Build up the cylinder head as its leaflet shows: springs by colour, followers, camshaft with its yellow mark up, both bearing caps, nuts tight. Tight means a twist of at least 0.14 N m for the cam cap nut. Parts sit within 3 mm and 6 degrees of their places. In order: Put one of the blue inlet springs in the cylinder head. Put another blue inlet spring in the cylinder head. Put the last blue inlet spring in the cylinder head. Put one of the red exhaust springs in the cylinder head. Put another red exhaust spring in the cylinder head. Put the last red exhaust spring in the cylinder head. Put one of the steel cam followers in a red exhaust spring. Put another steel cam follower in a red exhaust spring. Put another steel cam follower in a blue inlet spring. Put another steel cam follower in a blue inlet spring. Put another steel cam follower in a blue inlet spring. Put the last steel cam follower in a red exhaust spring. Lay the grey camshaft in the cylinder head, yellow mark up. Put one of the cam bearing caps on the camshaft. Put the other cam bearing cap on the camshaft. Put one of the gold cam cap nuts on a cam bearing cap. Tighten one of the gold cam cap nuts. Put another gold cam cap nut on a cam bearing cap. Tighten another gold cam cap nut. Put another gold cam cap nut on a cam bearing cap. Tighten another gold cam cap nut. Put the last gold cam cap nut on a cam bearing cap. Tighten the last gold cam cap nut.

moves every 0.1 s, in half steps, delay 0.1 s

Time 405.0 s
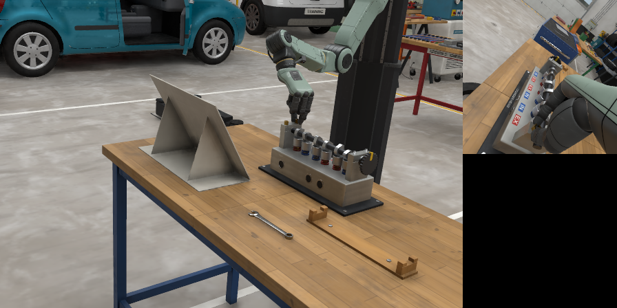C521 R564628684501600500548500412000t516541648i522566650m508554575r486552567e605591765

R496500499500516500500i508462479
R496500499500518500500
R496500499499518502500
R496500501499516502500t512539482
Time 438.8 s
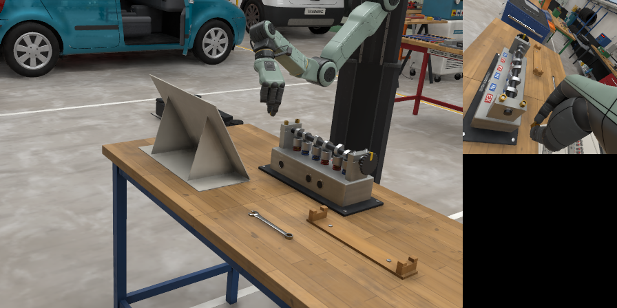C521 R543622684500600501522501403000t519545648i521571650m508555576r487552567e591603761

R568494435498494499500
R569496437500494500500
R569496437500492500500
R569498437498490499500
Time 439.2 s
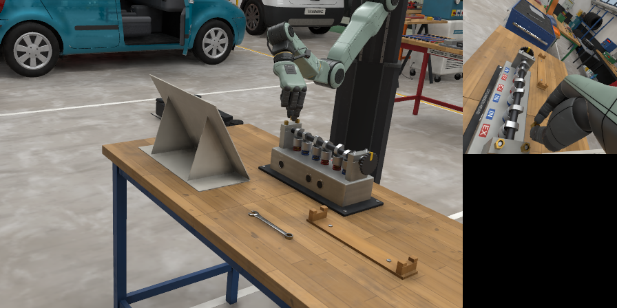C521 R558621669500600501527501404000t519545648i521571650m508555576r487552567e598603753

R570498436498488499500
R571498438500486500500
R574498441500482500500
R577498445498478499500
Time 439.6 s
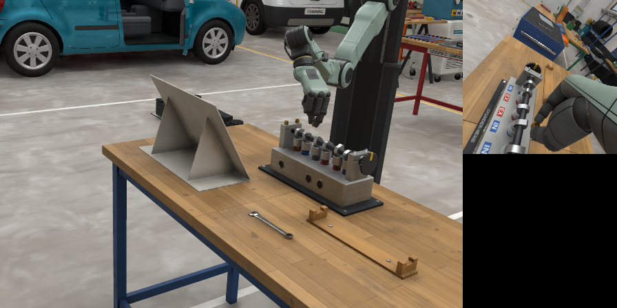C521 R574621655500600501536501407000t519545648i521571650m508555576r487552567e604601745

R576498446498478499500
R570500453498482499500
R558500461498484499500
R542498472498488499500
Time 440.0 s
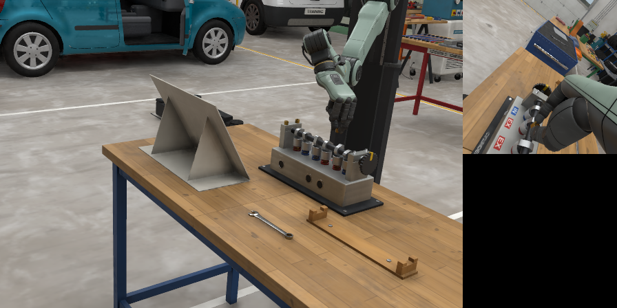C521 R590621644500600500550500414000t519545648i521571650m508555576r487552567e609597737

R526498482500492500500
R512498489
R505498498
hold
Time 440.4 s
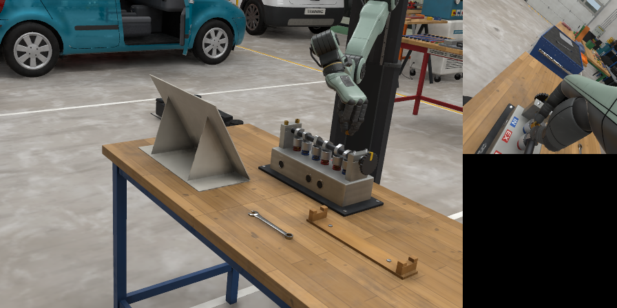C521 R595620640500600501555501416000t519545648i521571650m508555576r487552567e612594734

R499500502
hold
hold
B504500500
B515500500
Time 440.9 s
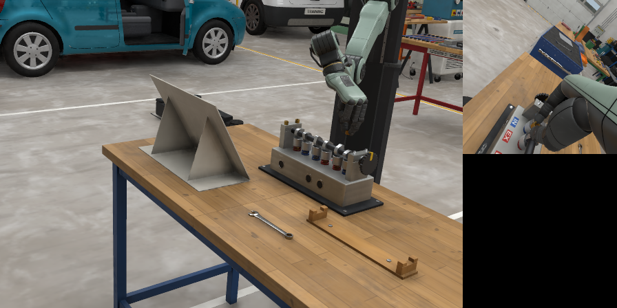C521 R595620640500600500555500416000t519545648i521571650m508555576r487552567e612594734

B529500500
B537500500
B537500499
B528500499
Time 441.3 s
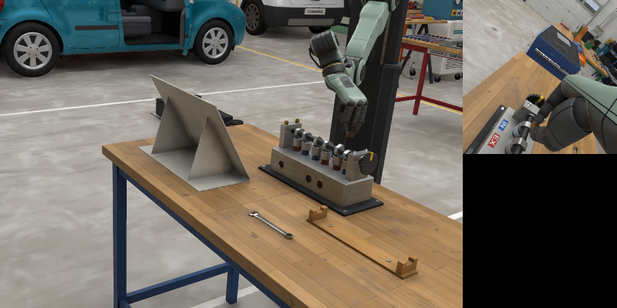C521 R593620630500600500555500416000t519545648i521571650m508555576r487552567e609594724

B514500500
R502490511498500499500
Rt504515495
R501498503
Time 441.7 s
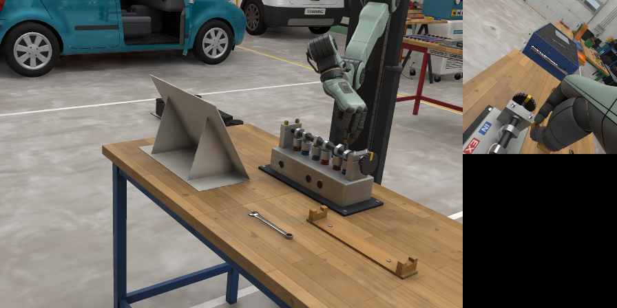C521 R591620622500600501555500416000t519545648i521571650m508555576r487552567e607594716

hold
hold
hold
hold
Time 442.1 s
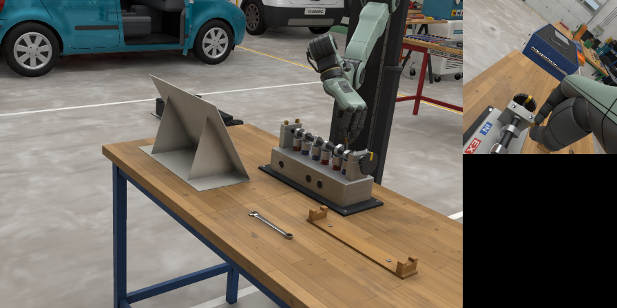C521 R591621622501600501555500416000t521544648i521571650m508555576r487552567e607594716

hold
hold
R501502496500496500500
R501500496500490500500
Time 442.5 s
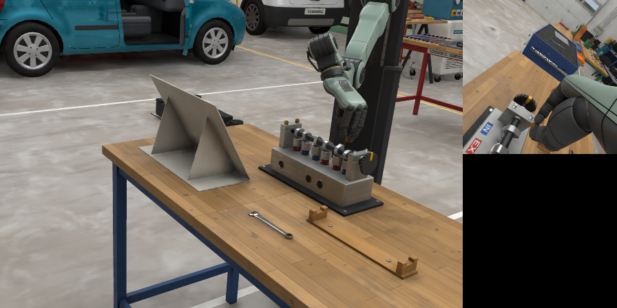C521 R591620623501600500555500416000t521544648i521571650m508555576r487552567e607594716

R505500493500484500500t501515495
R508500490500480500500
R509500486500476500500
R509502486500472500500
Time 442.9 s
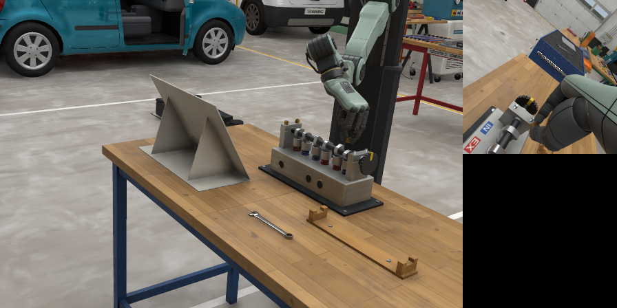C521 R592620621500600500564500423000t520545648i521571650m508555576r487552567e606590714

R509502486500470500500
R509504486500470500500
R510504489498472499500
R508504490498476499500
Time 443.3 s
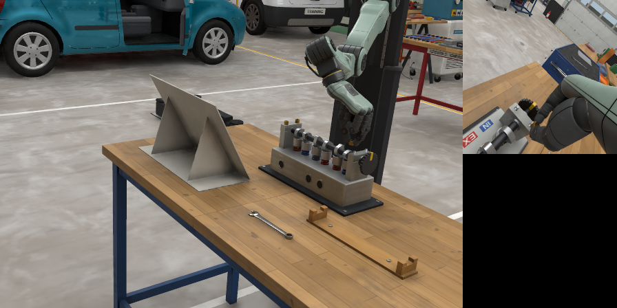C521 R594621618500600501579500439000t520545648i521571650m508555576r487552567e605580708

R505506491500480500500
R505508491500484500500
R504510495500488500500
R503508499500490500500
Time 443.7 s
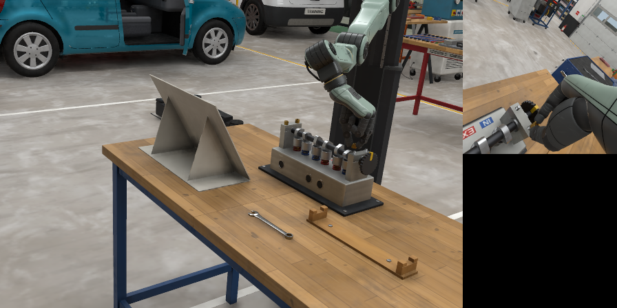C521 R595623616501600501588500453000t520545648i521571650m508555576r487552567e604570703

hold
hold
R500500500
hold
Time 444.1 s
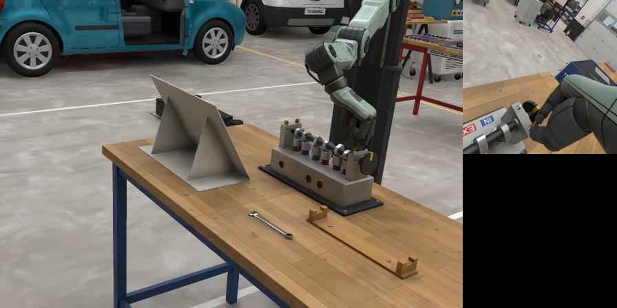C521 R596624616501600501590500457000t520545648i521571650m508555576r487552567e603566702

hold
R502500501
R502502501
R502504501
hold
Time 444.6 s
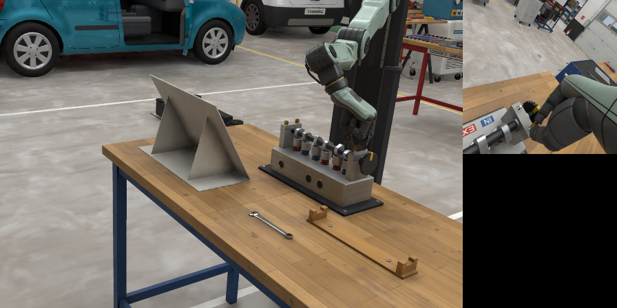C521 R596624616501600501590500457000t520545648i521571650m508555576r487552567e603567702

R500504500
R500504500
R500504500
R500504500
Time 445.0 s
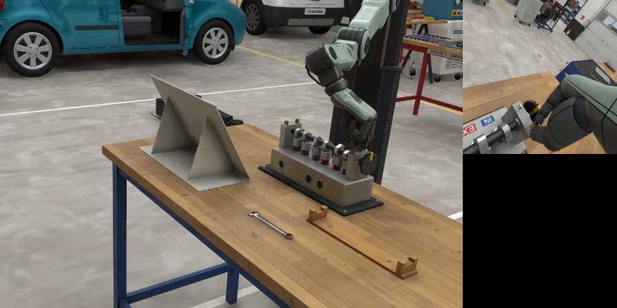C521 R596625616501600501590500457000t520545648i521571650m508555576r487552567e604567702

R500504500
R501506498
hold
hold
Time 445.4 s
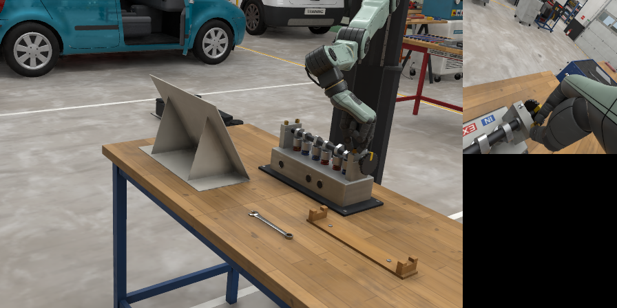C521 R596626616501600501590500457000t520544648i521571650m508555576r487552567e603566702

hold
R501502498499508502500t502517494i503483494
R500502500499518502500t502518494
R500502500500530500500t501518494
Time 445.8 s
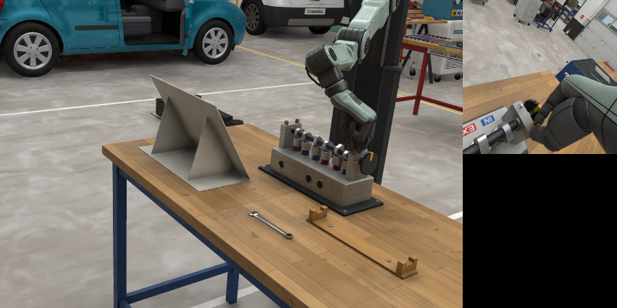C521 R596626616500600500589500454000t520544648i521571650m508555576r487552567e604569703

R500502500500538500500
R500502500500544500500
R500502500500548500500
R498502499500550500500
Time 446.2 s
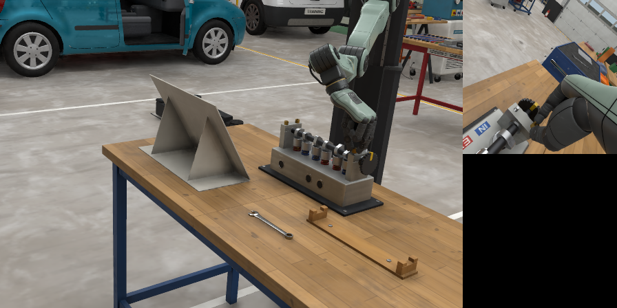C521 R596626616500600500574500433000t520544648i522570650m508555576r487552567e607584709

R498502499500550500500
R500502500500552500500
R500504500500552500500
R500504500500550500500
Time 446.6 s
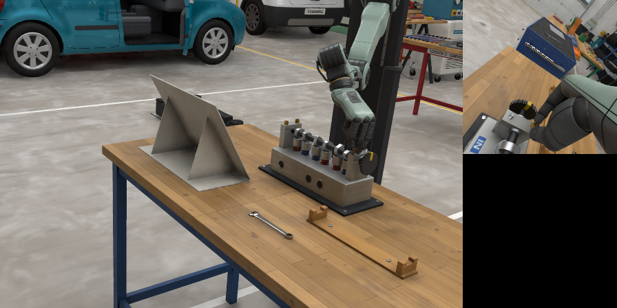C521 R596626616501600500543500410000t519544648i522570650m508555576r487552567e612596716

R500504500500550500500
R500504500499550502500
R500504500499550502500
R500504500500550500500
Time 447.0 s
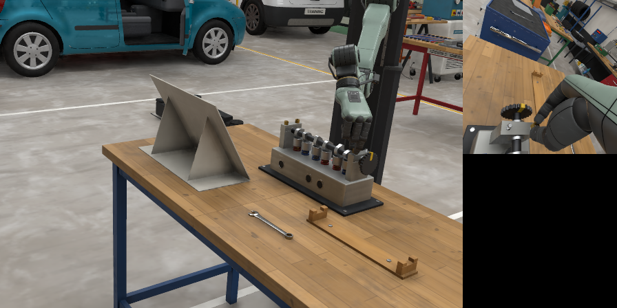C521 R596626617501600500507500400000t519544648i522570650m508555576r487552567e618603720

R500502500502550501500t504518494
R500502500502552501500
R502502501501552503500
R502502501499550502500
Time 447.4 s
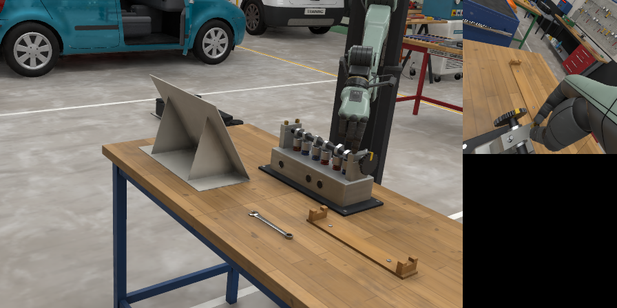C521 R596626617501600500468500405000t519544649i522570650m508555576r487552567e624607721

R503502499500550500500
R503502499502550501500
R503502499502550501500
R503502499501550503500
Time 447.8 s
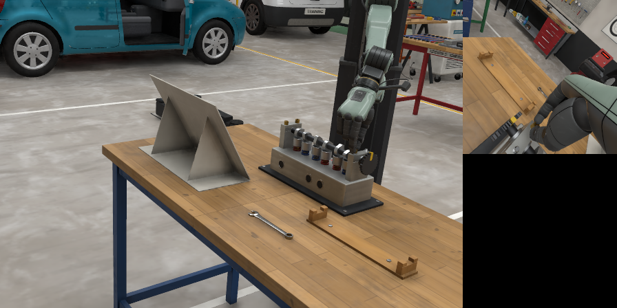C521 R596626617501600499435500424000t519544648i522570650m508555576r487552567e630606719

R503502499501550503500
R503502499502550501500
R503502499500550500500
R503502499500550500500
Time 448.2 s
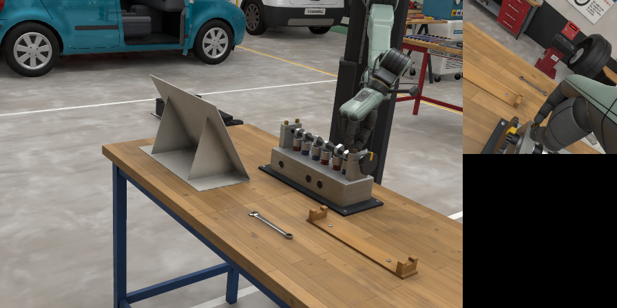C521 R597626618500600499411500453000t519544648i522570650m508555576r487552567e634602714

R503502499502550501500
R503502499502550501500
R503502499502550501500
R503500499502550501500t505519494
